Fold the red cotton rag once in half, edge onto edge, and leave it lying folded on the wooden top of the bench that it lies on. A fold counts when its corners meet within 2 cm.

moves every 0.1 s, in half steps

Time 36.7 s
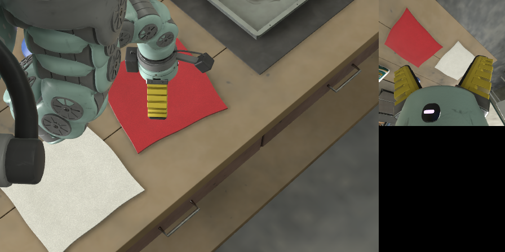C560 R485748416499600500496500400087e450699395

R500500500500500500470
R502510507500508500500
R506524518500518500500e500492525
R509536529500528500500
R511544538501534498500
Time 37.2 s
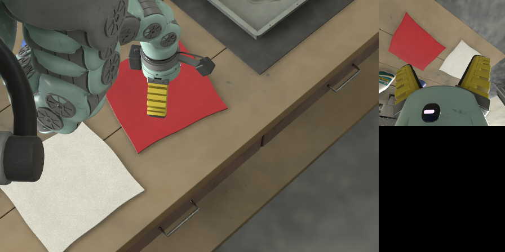C560 R486753420499600499483499401081e450698400

R512550540501538498500
R512554540502540499500
R513554538502540499500
R511554536502540501500
R511556536502540499500
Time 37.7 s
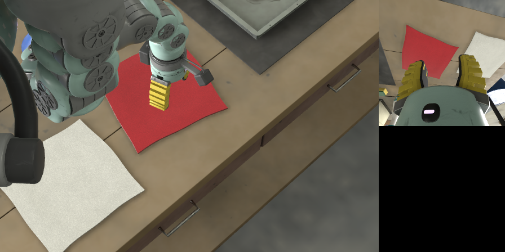C560 R489767429499600499451499413058e456702407

R512558534502542499500
R508560531502542499500
R509560527502540499500
R505562522502540501500
R508564518502540499500
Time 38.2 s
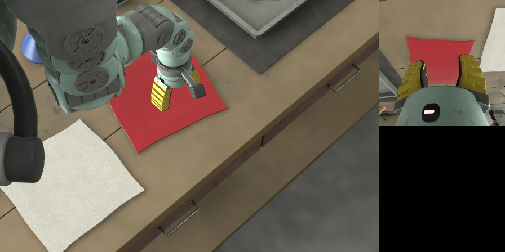C560 R491783436500600499424499435058e467709410

R503558513502536501500
R500548506504530501500
R501530502504520501500
R500514500502510501500
hold
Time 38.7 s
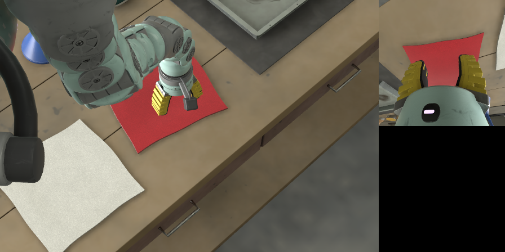C560 R491791438500600500414500450058e476712410

hold
hold
R500502500
R500512500e496514499
R500528500e496532499
R500544500e498544499
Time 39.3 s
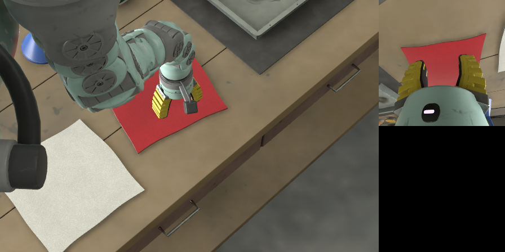C560 R492795437500600500414500450058e476715410

R500552500e514544502
R499548502e512540501
R502542501e503540503
R496534499e484542500
R501520498e484530498
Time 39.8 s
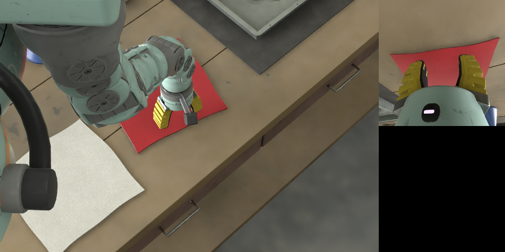C560 R491806437500600500414500449058e477726410

hold
hold
hold
hold
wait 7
R500502500
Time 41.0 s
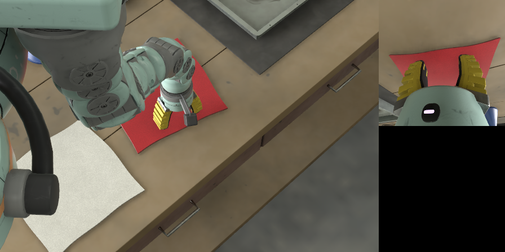C560 R491806438500600500414500450058e476728410

R500506500
R500510500
R500512500
R500512500
R498512499
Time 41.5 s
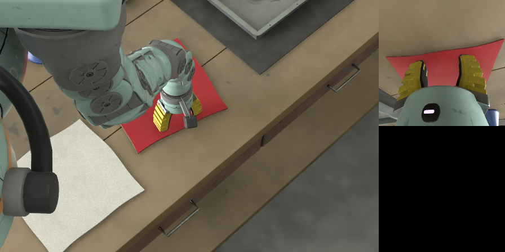C560 R491809437500600500414500449058e479728410

R498512499
R502512501
R500512500
R500512500
R500512500
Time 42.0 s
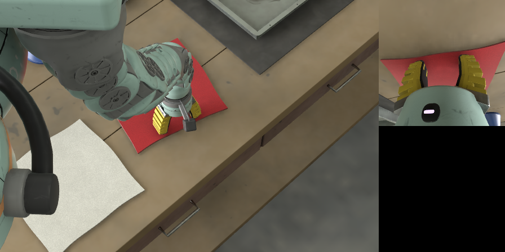C560 R491812437500600500414500450058e484728412

R502512499
R500512500500500500497
R500500500
R499498498500500500505
hold
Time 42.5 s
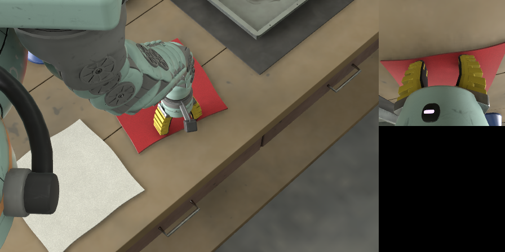C560 R491812437500600499414500450057e486727413

hold
R498502499500500500490
hold
R499502498500500500504
hold
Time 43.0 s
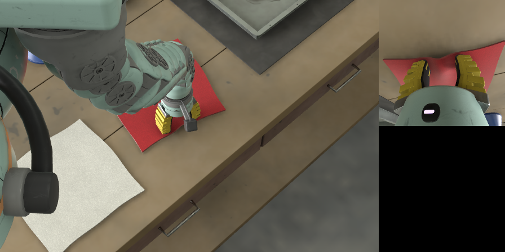C560 R491812438500600500414500450049e486727413

hold
R499502498500500500490
R499504498500500500490
R499504498502500501490
R500502500500500500490
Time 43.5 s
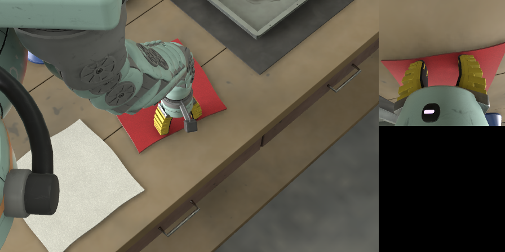C560 R491812437500600500414500450056e486727413

R499502498500500500490
R499504498500500500490
R497504497500500500490
R499502498500500500490
R497504495500500500490
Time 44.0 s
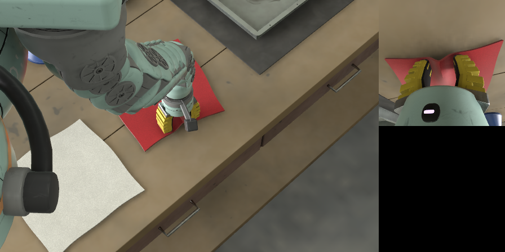C560 R492812438500600500414500450043e487727413

R497504495500500500490
R497502495500500500490
R497502495500500500490
hold
R499504498
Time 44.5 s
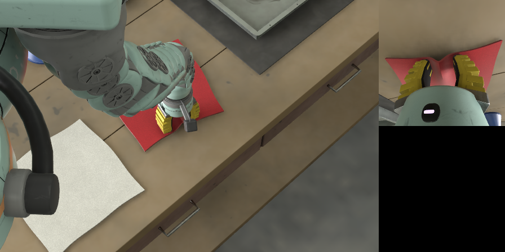C560 R491812438500600500414500450043e486727413

hold
hold
R499504496500500500490
R499502496500500500490
R499502496500500500490
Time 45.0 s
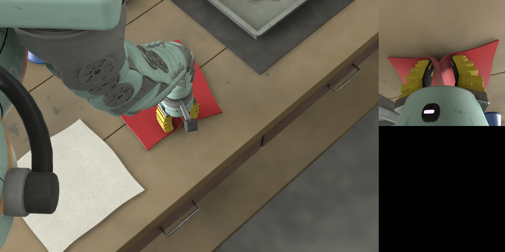C560 R491812438500600500414500449035e486727413

R499504496500500500490
R501504498500500500490
R499502498500500500490
R499502496498500499490
R497504495498500499490
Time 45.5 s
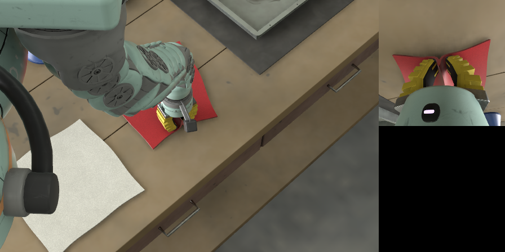C560 R491812438500600500414500449016e486727413

R501502498500500500491
R499502498500500500493
R501504498500500500495
hold
hold
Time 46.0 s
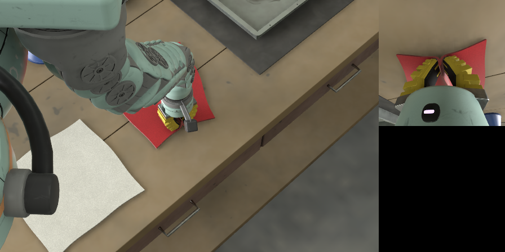C560 R491812438500600500414500449005e487727413

R499502498
hold
hold
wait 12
R499504498
hold
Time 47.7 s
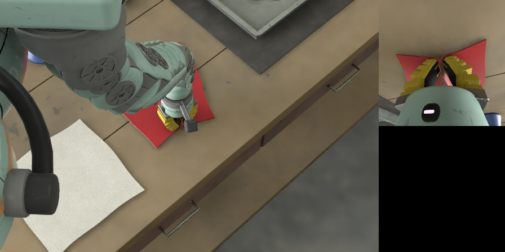C560 R491812438500600500414500449005e486727413

R499502498
hold
hold
hold
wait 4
Re486510492
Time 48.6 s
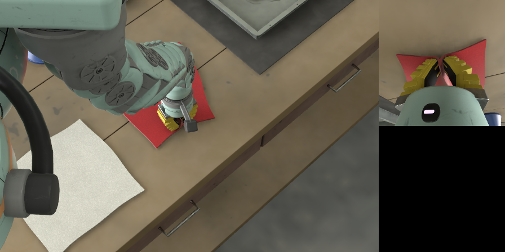C560 R491812438500600500414500449005e486727413

hold
Re482512491
R497494497
R497476497499500498500
R497456497497500497500e443492489
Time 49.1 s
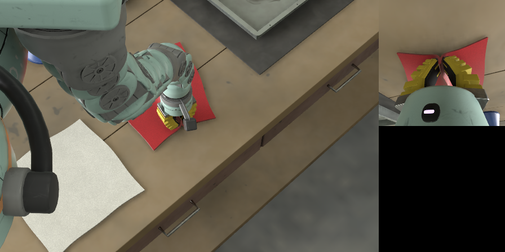C560 R491809437500600500414500449005e480730410

R501438498495500495500e439474503
R505428497493500496500e443464512
R505420497493502496500e447462513
R505414497491500496500
R503412495491500496500
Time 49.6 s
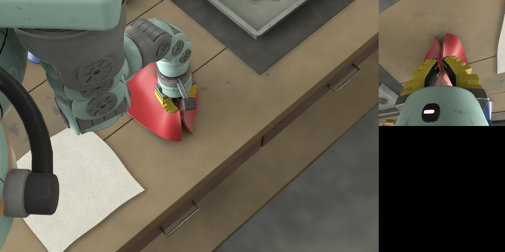C560 R491790437503600495414501449005e465722411

R504412493491500496500
R503414488489502495500
R503414490489502495500e479464511
R504412491491502496500e485470511
R506410491490500497500e488466513
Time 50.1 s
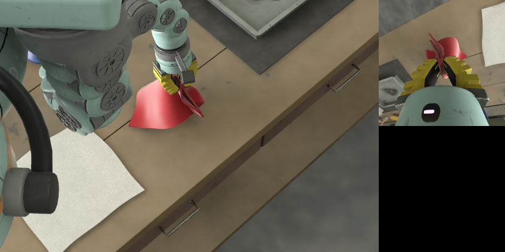C560 R492768435508599489414502450005e458712413

R507412489490500497500e489458520
R505414487490500497500e489456520
R504424486492502498500e493462519
R505436489492502498500
R503464490
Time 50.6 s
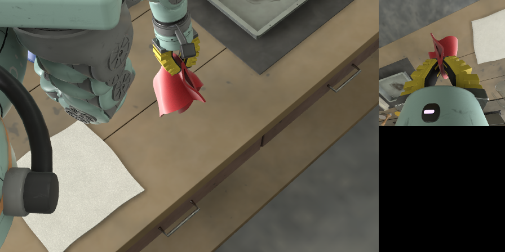C560 R494749432511598484414501449005e455703417

R502484494
hold
hold
hold
hold
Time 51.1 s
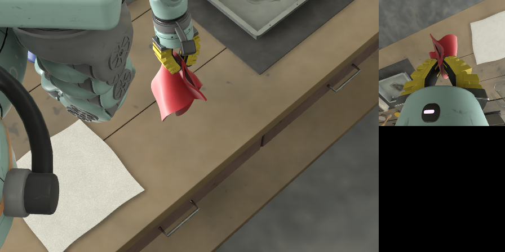C560 R494748432511598483414501449005e455702418

hold
R502500499
hold
hold
hold
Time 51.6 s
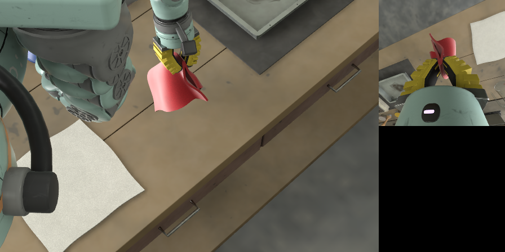C560 R494748432510598483414500450005e455702418

hold
hold
hold
hold
hold
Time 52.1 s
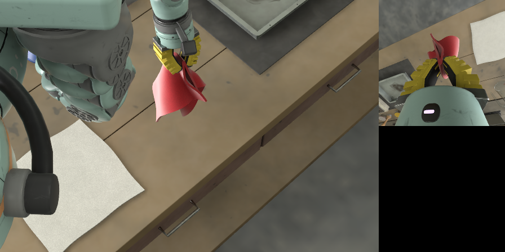C560 R494748432510598483414500449005e455702418

hold
hold
hold
hold
hold
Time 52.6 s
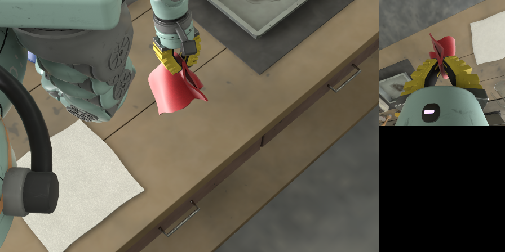C560 R494748432510598483414500449005e455702418

hold
hold
hold
hold
hold
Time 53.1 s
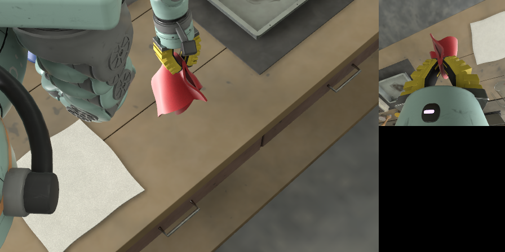C560 R494748432510598483414500449005e455702418

hold
hold
hold
hold
hold
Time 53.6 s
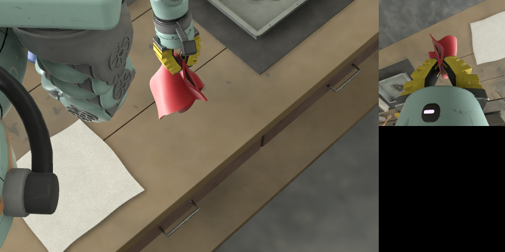C560 R494748432510598483414500449005e455702418

hold
hold
hold
hold
hold
